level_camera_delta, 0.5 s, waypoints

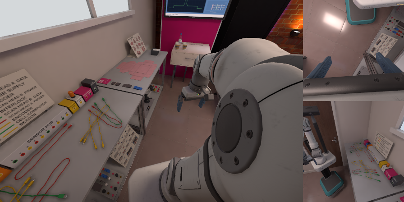R 194 405 371, 0 100 0, -97 0 -22, 110. Base. Camera 727, 0 70 72, 100 0 0

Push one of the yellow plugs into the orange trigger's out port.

R498499500500500500500 B540505595
